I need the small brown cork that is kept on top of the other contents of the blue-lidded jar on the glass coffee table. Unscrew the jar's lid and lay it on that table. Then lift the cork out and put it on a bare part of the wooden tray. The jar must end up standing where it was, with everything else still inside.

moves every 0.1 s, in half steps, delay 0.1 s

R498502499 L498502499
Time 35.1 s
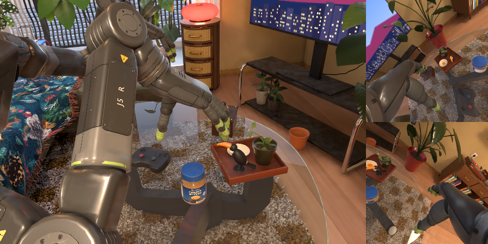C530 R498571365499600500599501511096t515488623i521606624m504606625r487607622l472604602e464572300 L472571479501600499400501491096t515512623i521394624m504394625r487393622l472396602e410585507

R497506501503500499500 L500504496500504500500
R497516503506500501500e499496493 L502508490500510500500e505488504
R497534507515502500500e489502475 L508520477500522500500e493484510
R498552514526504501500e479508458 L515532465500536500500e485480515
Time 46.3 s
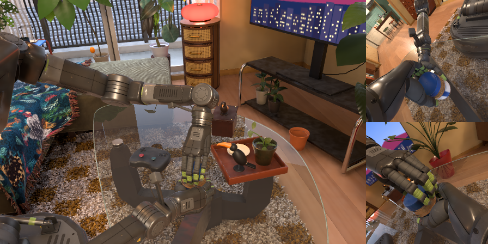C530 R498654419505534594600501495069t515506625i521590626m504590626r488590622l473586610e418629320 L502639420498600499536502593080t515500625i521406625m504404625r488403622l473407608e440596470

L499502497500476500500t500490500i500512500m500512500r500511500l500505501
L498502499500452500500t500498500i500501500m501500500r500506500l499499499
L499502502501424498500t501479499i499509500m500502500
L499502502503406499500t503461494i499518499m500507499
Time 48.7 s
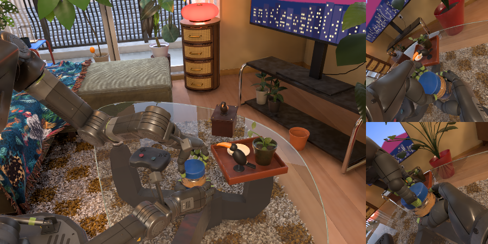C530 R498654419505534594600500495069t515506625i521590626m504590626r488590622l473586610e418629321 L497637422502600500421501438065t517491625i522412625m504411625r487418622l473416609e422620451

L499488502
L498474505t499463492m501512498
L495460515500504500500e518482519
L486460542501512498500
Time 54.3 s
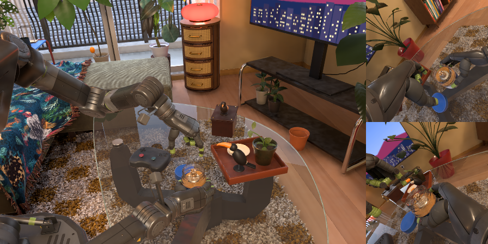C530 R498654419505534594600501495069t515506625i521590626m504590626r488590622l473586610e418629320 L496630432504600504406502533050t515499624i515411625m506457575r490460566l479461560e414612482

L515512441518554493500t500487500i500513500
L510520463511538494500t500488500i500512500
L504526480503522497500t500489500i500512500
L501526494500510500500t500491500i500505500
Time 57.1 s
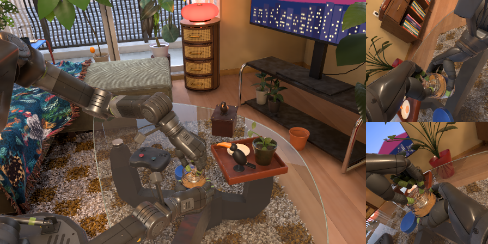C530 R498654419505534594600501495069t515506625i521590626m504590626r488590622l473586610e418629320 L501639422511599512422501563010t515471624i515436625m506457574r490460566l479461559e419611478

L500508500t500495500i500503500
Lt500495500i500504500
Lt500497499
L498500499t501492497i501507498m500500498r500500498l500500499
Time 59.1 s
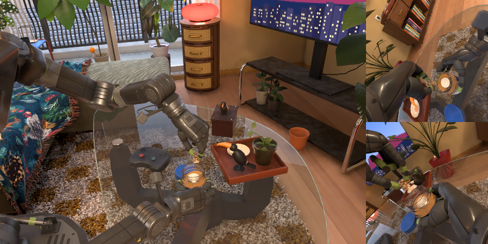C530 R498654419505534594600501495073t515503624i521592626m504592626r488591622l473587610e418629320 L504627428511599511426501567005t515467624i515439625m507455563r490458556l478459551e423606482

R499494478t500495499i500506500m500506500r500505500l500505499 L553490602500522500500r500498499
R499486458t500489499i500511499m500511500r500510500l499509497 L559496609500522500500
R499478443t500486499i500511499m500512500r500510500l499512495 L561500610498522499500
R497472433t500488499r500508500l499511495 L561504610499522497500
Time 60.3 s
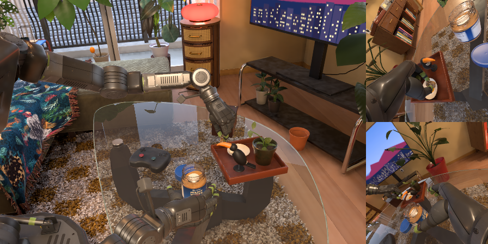C530 R496635392505534594600501495096t515488623i521606624m504606626r487607622l471604602e416622293 L530645471514599507451501587005t515467624i515439625m507455563r490457555l478458551e434594482

L498536499
L500516500
hold
hold
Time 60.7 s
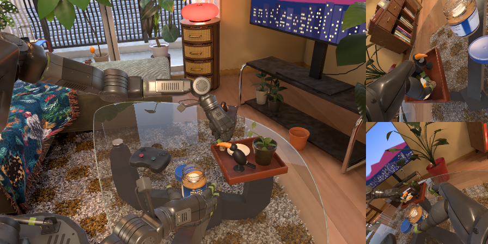C530 R496633391504534594600501495096t515488623i521606624m504606626r487607622l471604602e416621291 L529651472514599507451501587005t515467624i515439625m507455563r490457555l478458551e435595479

hold
hold
hold
R498500499
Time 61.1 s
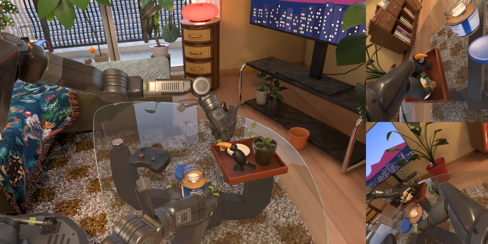C530 R496633391504534594600501495096t515488623i521606624m504606626r487607622l471604602e416621291 L529651471515599507451501587005t515467624i515439625m507455563r490457555l478458551e435595479

hold
hold
R500502500
hold
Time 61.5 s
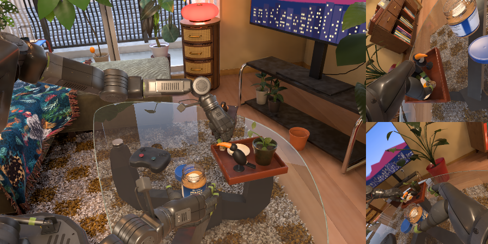C530 R496633391504534594600501495096t515488623i521606624m504606626r487607622l471604602e416621291 L529651471515599507451501587005t515467624i515439625m507455563r490457555l478458551e435595479

hold
hold
hold
hold
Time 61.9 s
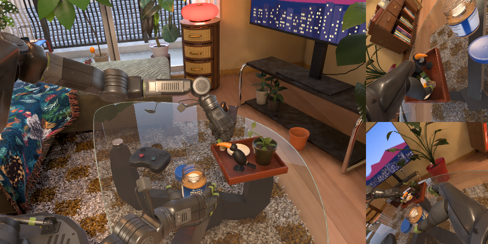C530 R496633391504534594600501495096t515488623i521606624m504606626r487607622l471604602e416621291 L529651471515599507451501587005t515467624i515439625m507455563r490457555l478458551e435595479

hold
hold
hold
hold
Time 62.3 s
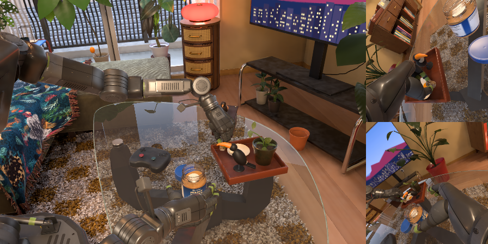C530 R496633391504534594600501495096t515488623i521606624m504606626r487607622l471604602e416621291 L529651472515599507451501587005t515467624i515439625m507455563r490457555l478458551e435595479

hold
hold
hold
hold
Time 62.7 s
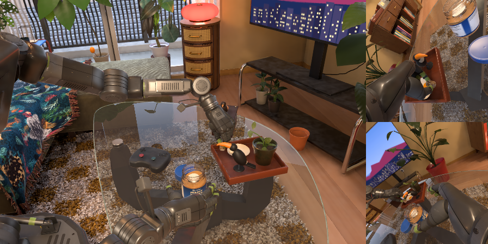C530 R496633391504534594600501495096t515488623i521606624m504606626r487607622l471604602e416621291 L529651472515599507451501587005t515467624i515439625m507455563r490457555l478458551e435595479

hold
hold
hold
hold
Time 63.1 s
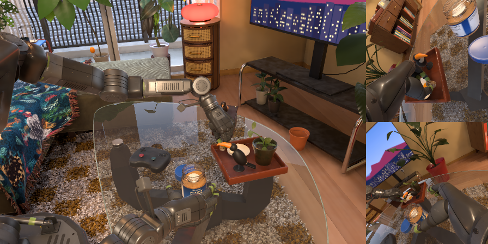C530 R496633391504534594600501495096t515488623i521606624m504606626r487607622l471604602e416621291 L529651472515599507451501587005t515467624i515439625m507455563r490457555l478458551e435595479

hold
hold
hold
hold
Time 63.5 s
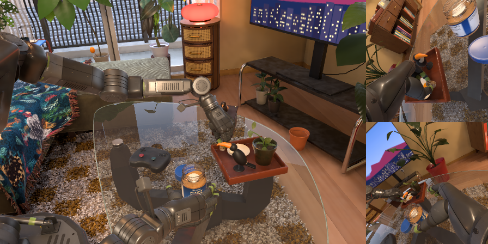C530 R496633391504534594600501495096t515488623i521606624m504606626r487607622l471604602e416621291 L529651471515599507451501587005t515467624i515439625m507455563r490457555l478458551e435595479

hold
hold
hold
hold
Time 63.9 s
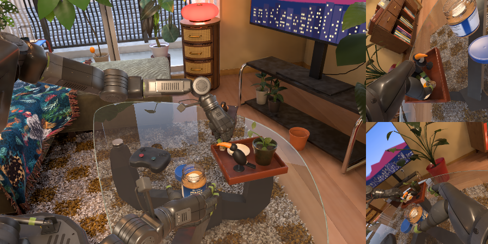C530 R496633391504534594600501495096t515488623i521606624m504606626r487607622l471604602e416621291 L529651471515599507451501587005t515467624i515439625m507455563r490457555l478458551e435595479

L501512498
L501524498
L501532498
L500532500
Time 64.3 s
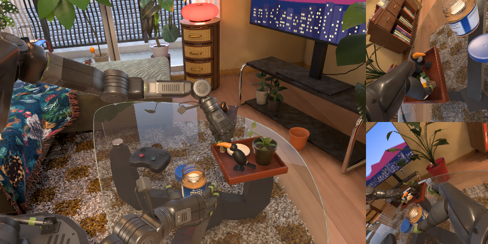C530 R496633391504534594600501495096t515488623i521606624m504606626r487607622l471604602e416621291 L530654471514599507451501587005t515467624i515439625m507455563r490457555l478458551e435596478

L500526500
L501520498
hold
L500506500
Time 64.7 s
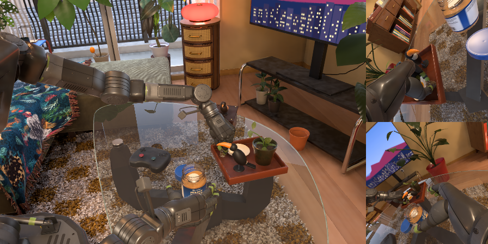C530 R496633391504534594600501495096t515488623i521606624m504606626r487607622l471604602e416621291 L530658471515599507451501587005t515467624i515439625m507455563r490457555l478458551e437596475

hold
hold
hold
hold
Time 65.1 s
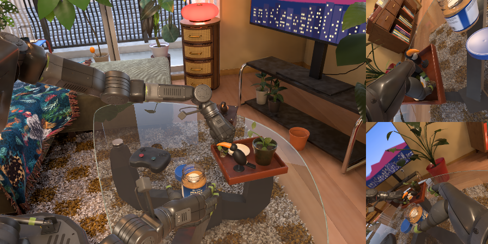C530 R496633391504534594600501495096t515488623i521606624m504606626r487607622l471604602e416621291 L530658471515599507451501587005t515467624i515439625m507455563r490457555l478458551e437596475

hold
hold
Lt502487496
hold
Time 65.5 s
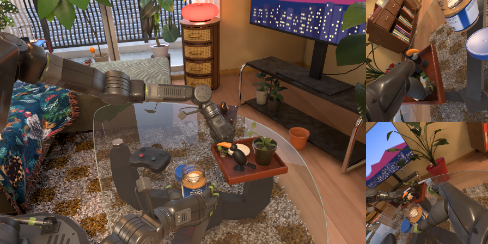C530 R496633391504534594600501495096t515488623i521606624m504606626r487607622l471604602e416621291 L530658471515599507451501587005t515467624i515439625m507455563r490457555l478458551e437596475

Lt501491498i501509497
L500504500500496500500t500498500i500502500
L500504500500494500500t500501500i500499500
Li500498500
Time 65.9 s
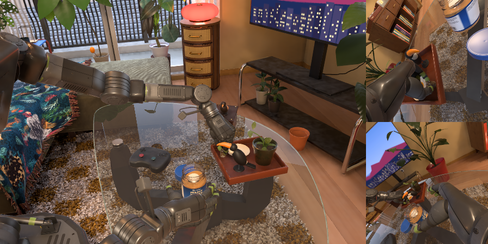C530 R496633391504534594600501495096t515488623i521606624m504606626r487607622l471604602e416621291 L530658471515599507449501586007t515469625i515439625m507455563r490457555l478458551e437596475

L500500500t500501500i500498500
L500490500500502500500t500502500i500498500
L500476500500506500500t500507500i500494500m500500502r500501502l500501501
L500456500m500501506r500504503l501502505
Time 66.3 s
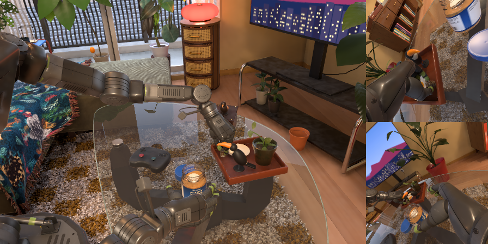C530 R496633391504534594600501495096t515488623i521606624m504606626r487607622l471604602e416621291 L530658471514599507449501586010t515471624i515436625m507455563r490457555l478458551e436597476

L500434500m500501504r500501505l500501504
L497406497m500500506r500501504l501502504e488474543
L491384496m500500502r500500506l501501504
L477374492m500500502r500501505l501501504
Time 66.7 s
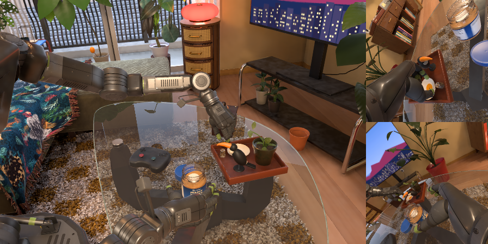C530 R496633391504534594600501495096t515488623i521606624m504606626r487607622l471604602e416621291 L530643471515599507451501587018t515476624i515431625m507456570r490459561l478461556e434595481

L465386495m500500502r500500504
L463418495
L469452495m500500502r500500501
L482484496m500500502
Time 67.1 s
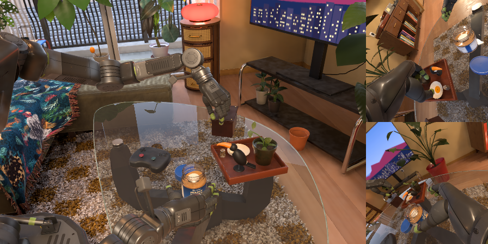C530 R496633391504534594600501495096t515488623i521606624m504606626r487607622l471604602e416621291 L524623470515599507451501587018t515476624i515430625m507456572r490460566l479461559e429591490

hold
L498500499m500500502
hold
hold
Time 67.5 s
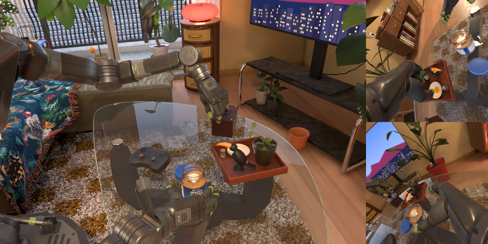C530 R496633391504534594600501495096t515488623i521606624m504606626r487607622l471604602e416621291 L522621470514599507451501587018t515476624i515430625m507456574r490460566l479461559e427591492

hold
hold
hold
hold
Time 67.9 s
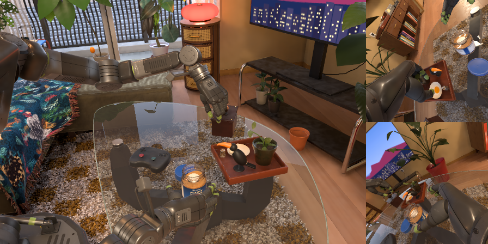C530 R496633391504534594600501495096t515488623i521606624m504606626r487607622l471604602e416621291 L522621470514599507451501587018t515476624i515430625m507456574r490460566l479461559e427590492

hold
hold
hold
hold
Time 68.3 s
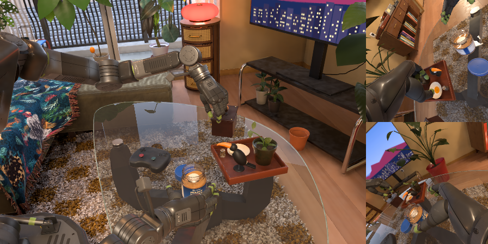C530 R496633391504534594600501495096t515488623i521606624m504606626r487607622l471604602e416621291 L522621470514599507451501587018t515476624i515430625m507456574r490460566l479461559e427590492

hold
hold
hold
hold
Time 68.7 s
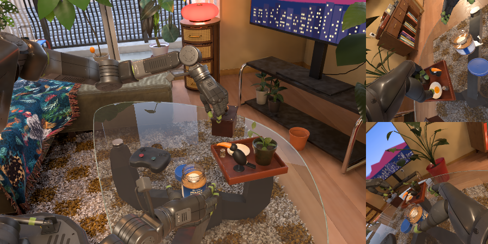C530 R496633391504534594600501495096t515488623i521606624m504606626r487607622l471604602e416621291 L522621470514599507451501587018t515476624i515430625m507456574r490460566l479461559e427590492

hold
hold
hold
hold
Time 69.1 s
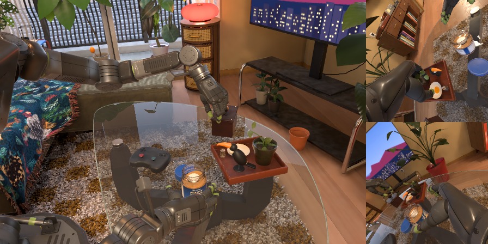C530 R496633391504534594600501495096t515488623i521606624m504606626r487607622l471604602e416621291 L522621470514599507451501587018t515476624i515430625m507456574r490460566l479461559e427590492

hold
hold
hold
hold
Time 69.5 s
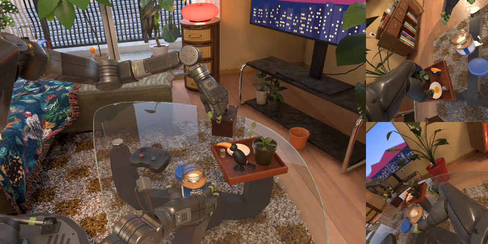C530 R496633391504534594600501495096t515488623i521606624m504606626r487607622l471604602e416621291 L522621470514599507451501587018t515476624i515430625m507456574r490460566l479461559e427590492

hold
hold
hold
hold
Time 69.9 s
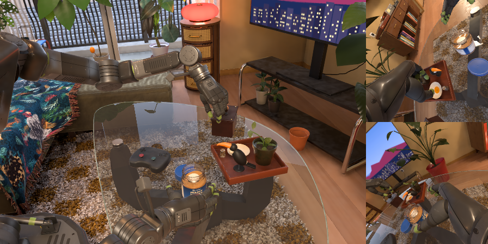C530 R496633391504534594600501495096t515488623i521606624m504606626r487607622l471604602e416621291 L522621470514599507451501587018t515476624i515430625m507456574r490460566l479461559e427590492

hold
hold
hold
hold
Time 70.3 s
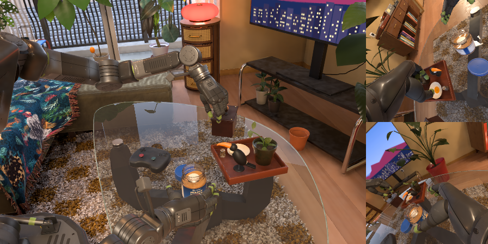C530 R496633391504534594600501495096t515488623i521606624m504606626r487607622l471604602e416621291 L522621470514599507451501587018t515476624i515430625m507456574r490460566l479461559e427590492

hold
hold
hold
hold
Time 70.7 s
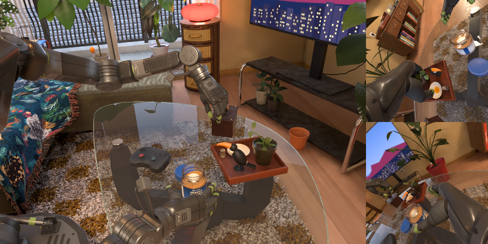C530 R496633391504534594600501495096t515488623i521606624m504606626r487607622l471604602e416621291 L522621470514599507451501587018t515476624i515430625m507456574r490460566l479461559e427590492

done
